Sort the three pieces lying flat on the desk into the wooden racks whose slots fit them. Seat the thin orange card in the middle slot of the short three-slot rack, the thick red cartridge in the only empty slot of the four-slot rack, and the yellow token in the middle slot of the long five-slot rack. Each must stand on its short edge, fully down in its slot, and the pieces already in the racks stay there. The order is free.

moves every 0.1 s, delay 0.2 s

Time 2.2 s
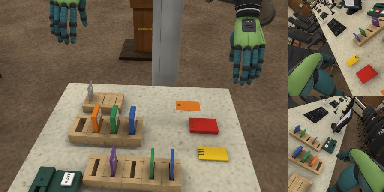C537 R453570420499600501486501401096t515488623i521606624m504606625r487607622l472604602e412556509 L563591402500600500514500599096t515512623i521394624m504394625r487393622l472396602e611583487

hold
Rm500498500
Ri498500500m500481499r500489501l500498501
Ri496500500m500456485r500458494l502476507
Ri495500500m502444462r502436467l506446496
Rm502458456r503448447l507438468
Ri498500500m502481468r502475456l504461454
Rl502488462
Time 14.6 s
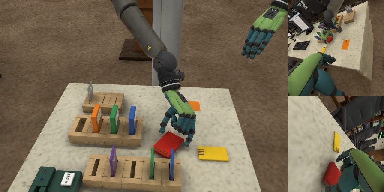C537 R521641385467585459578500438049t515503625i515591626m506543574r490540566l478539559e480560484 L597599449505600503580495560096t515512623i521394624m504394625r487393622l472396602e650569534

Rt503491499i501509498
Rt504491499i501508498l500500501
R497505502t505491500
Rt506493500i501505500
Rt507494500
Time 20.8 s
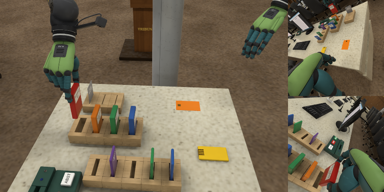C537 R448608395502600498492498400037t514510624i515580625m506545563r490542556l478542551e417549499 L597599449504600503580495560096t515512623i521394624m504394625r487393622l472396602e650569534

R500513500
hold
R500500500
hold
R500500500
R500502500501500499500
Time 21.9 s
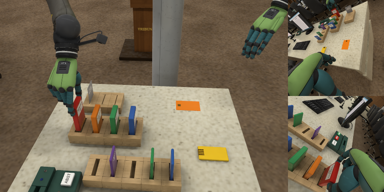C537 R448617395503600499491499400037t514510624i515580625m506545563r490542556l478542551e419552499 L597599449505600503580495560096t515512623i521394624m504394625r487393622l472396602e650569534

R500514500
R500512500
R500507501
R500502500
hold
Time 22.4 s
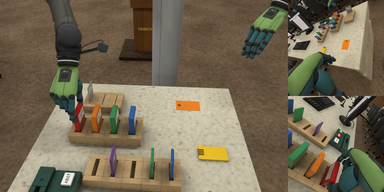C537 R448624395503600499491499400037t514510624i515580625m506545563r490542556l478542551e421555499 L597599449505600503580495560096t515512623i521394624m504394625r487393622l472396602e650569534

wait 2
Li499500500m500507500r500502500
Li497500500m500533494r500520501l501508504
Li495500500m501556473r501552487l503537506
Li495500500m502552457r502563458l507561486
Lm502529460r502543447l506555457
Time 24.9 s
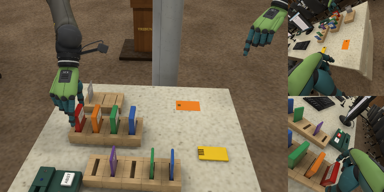C537 R448624395503600499491499400052t515501624i515592625m506544571r490540563l478539557e422555499 L597599449505600503580495560072t515512623i515395624m506456574r490460566l479461560e650569534

R500477502r500500501
R497471512l501500501
R492471524 L499501500
R488478537e466488529 L491506498
R487488546 L483512496
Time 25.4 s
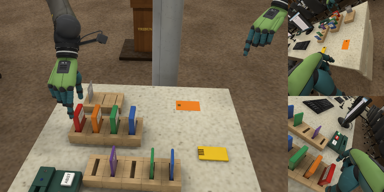C537 R447614399503600499491499400051t515502624i515592625m506544574r490540566l479539559e414551503 L597599449504600503580495560072t515512623i515395624m506456574r490460566l479461560e650569534

R486493550 L474518493
R485494551 L468523492
R485494551 L464526490
R486494551 L462527490
R486495551 L461527490e471525486
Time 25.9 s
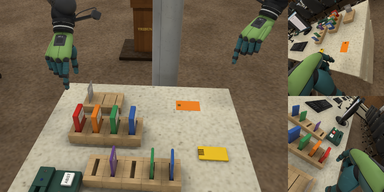C537 R439607424503600498490498400051t515502624i515592625m506544574r490540566l479539559e396546526 L585608446505600503580494560072t515512623i515395624m506456574r490460566l479461560e644576526

R485495551 L461527490
R485494550 L462526490
R486494550 L462526490
R486494551 L463525490
R486494551 L466524491
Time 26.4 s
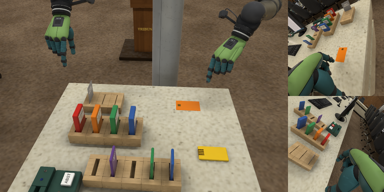C537 R432604452503600498490499400051t515502624i515592625m506544574r490540566l479539559e387536551 L563623440505600504580494560072t515512623i515395624m506456574r490460566l479461560e627588518

R486494551 L473519493
R486494549 L481513495
R486494549 L489507497
R487495545 L497502499
R490496537e508469530
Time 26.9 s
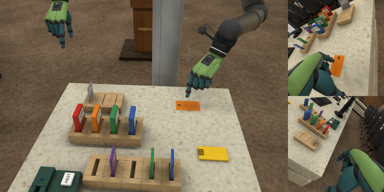C537 R425600477503600498490499400051t515502624i515592625m506544574r490540566l479539559e385520571 L549633436505600504580494560072t515512623i515395624m506456574r490460566l479461560e617593514

R493497526
R495498514
hold
hold
hold
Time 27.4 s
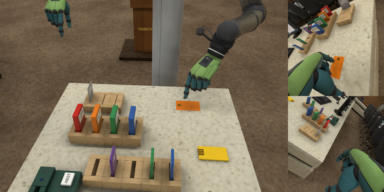C537 R420598495504600498490499400051t515502624i515592625m506544574r490540566l479539559e388505585 L548634436504600503580494560072t515512623i515395624m506456574r490460566l479461560e616593514

hold
hold
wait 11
L500510500
L500520500
L500521500
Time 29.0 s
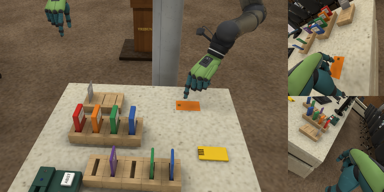C537 R420598495504600499490499400051t515502624i515592625m506544574r490540566l479539559e388505585 L548636436504600504580494560072t515512623i515395624m506456574r490460566l479461560e616593514

L500517500
L501510500
hold
hold
L501504501
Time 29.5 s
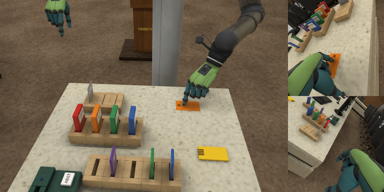C537 R420598495504600499490499400051t515502624i515592625m506544574r490540566l479539559e388505585 L548642436503600503580496560072t515512623i515394623m506456574r490460566l479461560e615594516

L504504502
L512504504
L521503507e513496511
L530503510i500505502e519494515
L535503512501500499500i500506502
L540503513i500508503
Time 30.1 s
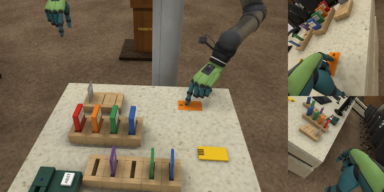C537 R420598495504600499490499400051t515502624i515592625m506544574r490540566l479539559e388505585 L554642438503600502580496560074t515512623i515390622m506456574r490460566l479461560e621592520

L542503514i500509503
L542503514i500509503
L541503514
L537503513i500509503
L532503511
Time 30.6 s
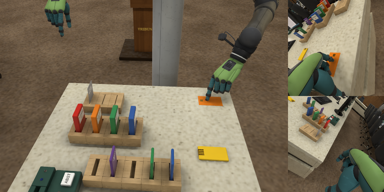C537 R420598495504600499490499400051t515502624i515592625m506544574r490540566l479539559e388505585 L575642444503600502580497560073t515512623i515392623m506456574r490460566l479461560e637583530

L526504509i500509503e512490510
L519503507
L511502505i500510503
L505500502
L502496501i500509502
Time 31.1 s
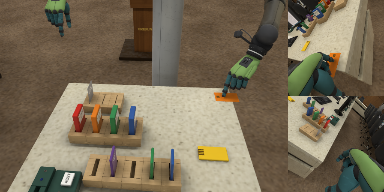C537 R420598495504600499490499400051t515502624i515592625m506544574r490540566l479539559e388505585 L588642449503600502580497560072t515512623i515394624m506456574r490460566l479461560e643577535

L501494501
Li501504501
Li500494499
Li500492498
Li500492498
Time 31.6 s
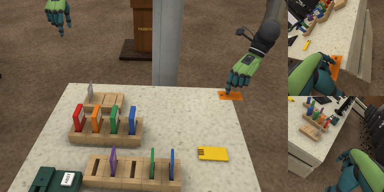C537 R420598495504600499490499400051t515502624i515592625m506544574r490540566l479539559e388505585 L589640449504600503580495560068t515512623i516402626m506456574r490460566l479461560e644576534

hold
L501500501498500503500
L503502501494500510500
L505504501490500514500t500496501i500503501
L506505501489500515500t500490503i500510503m500500499r500500499l500500499
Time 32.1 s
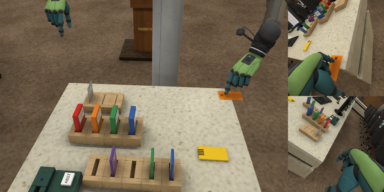C537 R420598495504600499490499400051t515502624i515592625m506544574r490540566l479539559e388505585 L589640449500600500580499560071t515512623i516395624m506456574r490460566l479461560e644576535

L505505500489500515500t500495501i500501500m500501500r500500499l501500500e489509521
L503504497488500515500t500494500i499503500r500499500
L501504496488500516500t500492499i500506499m500500501r500500501l500500501
L500504495488500516500t500491500i500508500
L499504494488500515500t500489500i500506499
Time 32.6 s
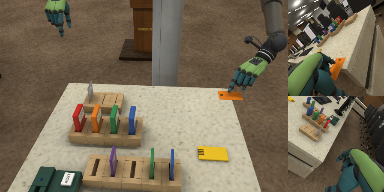C537 R420598495504600499490499400051t515502624i515592625m506544574r490540566l479539559e388505585 L591643448470593478574538556056t515502624i515403626m506457574r490459566l479461560e637581548

L498504494488500515500t500495500i500508499
L499503494489500515500t500492500i500510500
L499503495489500515500t500490500i500511500
L499503495489500515500t500489500i500512500
L499502495489500515500t500490500i500510500
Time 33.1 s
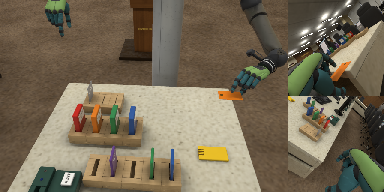C537 R420598495504600499490499400051t515502624i515592625m506544574r490540566l479539559e388505585 L589644445445573459558569544036t515489625i515418626m506456575r490460567l478461560e620592547

L500502495489500514500t500493500i500505500
L501503496488501515500t500498500i500503500
L502504497489501515500i500502500
L503506497489500515500t501493498i501511498m500500498r500500498l501500498
L503506498491500512500t500499500i500501500m500500499r500500499l501500500
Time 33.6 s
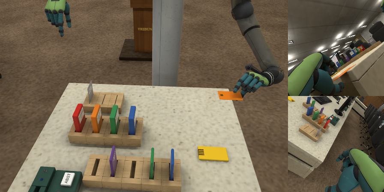C537 R420598495504600499490499400051t515502624i515592625m506544574r490540566l479539559e388505585 L589645442428543446535590526023t515480625i516428626m506456575r490460567l478461560e610598533

Lm500500501
Lt499502501i499495501m500500501r500500501l500500501
hold
hold
Lt500494500i500506500
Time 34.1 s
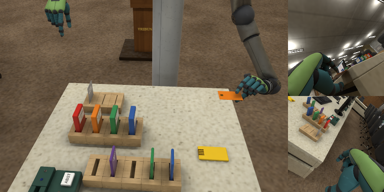C537 R420598495504600499490499400051t515502624i515592625m506544574r490540566l479539559e388505585 L589645442424531443525595518020t515478625i515429626m506456574r490460566l479461560e608598524

Lt500493500
Li500506500
Lt500495500i500506500
Lt500495500i500506500
Li500507500
Lt500495500i501507500
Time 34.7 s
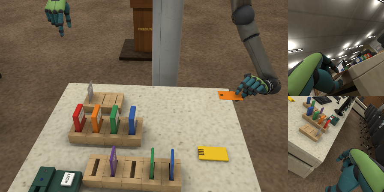C537 R420598495504600499490499400051t515502624i515592625m506544574r490540566l479539559e388505585 L589646442424531443525595519010t515471625i515435626m506456574r490460566l479461560e608598524

Lt500495500i501507500
Lt500495500i501507500
Lt500495500i501506499
L500499500t500495500
Lt500498499i500503499
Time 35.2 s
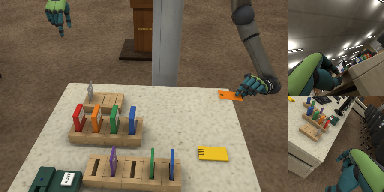C537 R420598495504600499490499400051t515502624i515592625m506544574r490540566l479539559e388505585 L589646442424531443525595519000t515464625i516445626m506456574r490460566l479461560e608598524

Lt501489496i502512496m500500499r500500499l500500499
Lt502479491i504522491m500500497r500500497l500500497
Lt503472487i505529485l501500497
Li505528485m500500497r500500497
L500495500m500500497r500500497l501499497
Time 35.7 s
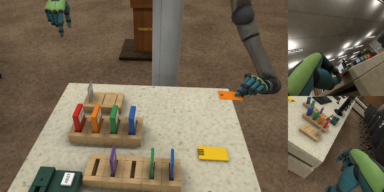C537 R420598495504600499490499400051t515502624i515592625m506544574r490540566l479539559e388505585 L589645442424531443525595518000t515460624i517449625m506456572r490460564l479461558e608598524

L499484500m500500497r500500497
L496475500499501497500m500500497r500500497
L491473500497501491500i505526486m500500497r500500497l500500498e507498531
L486473500496501485500
L484476500496502483500t505475488m500500497r500499497l500500498
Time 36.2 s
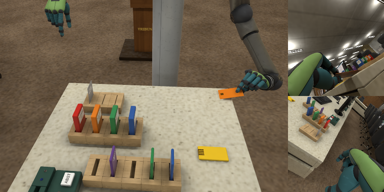C537 R420598495504600499490499400051t515502624i515592625m506544574r490540566l479539559e388505585 L588637441425533443529594517000t514460624i517451625m506456568r490460560l479460555e610598535

L484478499496502484500
L484480499496502484500
L485482500496502485500i505527486m500499498r499499499l500499499
L489486500497502489500
L493491500497501493500
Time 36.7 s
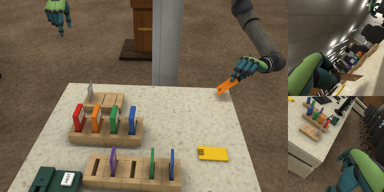C537 R420598495504600499490499400051t515502624i515592625m506544574r490540566l479539559e388505585 L580625441436552443558581509000t514459623i517450625m506456565r491459557l479460552e615595546

L497496500t506475488r500498499l500499499
hold
hold
L489497499500500498500
L475494498500499495500
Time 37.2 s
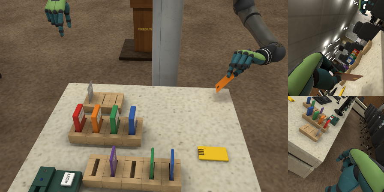C537 R420598495504600499490499400051t515502624i515592625m506544574r490540566l479539559e388505585 L578622440441556442565576506000t514459623i517450625m506455563r490457556l478458551e616594547

R500500500 L464492497500499493500e498500504
L456490497499499491500
L451489496499499490500
L449488496500498490500
L449488496500498490500
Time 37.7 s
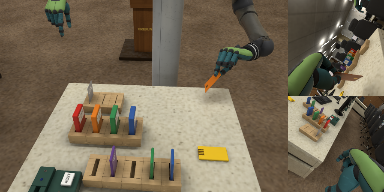C537 R420598495504600499490499400051t515502624i515592625m506544574r490540566l479539559e388505585 L563619439447561441573569507000t514459623i517450625m506455563r490457556l478458551e615595548

L448488496499499490500
L449488496499499490500t507475488e482509481
L449487495499499490500e466512483
L448487495499498490500e461512482
L450489495499498490500e468508477
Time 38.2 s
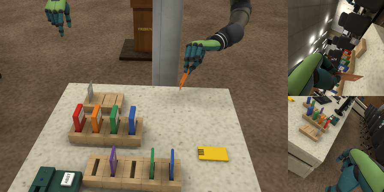C537 R420598495504600499490499400051t515502624i515592625m506544574r490540566l479539559e388505585 L535614436462570440584553508000t514459623i517450625m506455563r490457556l478458551e610598541

L449491495499499491500e472505471
L449494495500499492500e474503469
L450496495500499494500e474500469
L448497495499499495500e474498467
L449499495499499495500t508475488e475495466
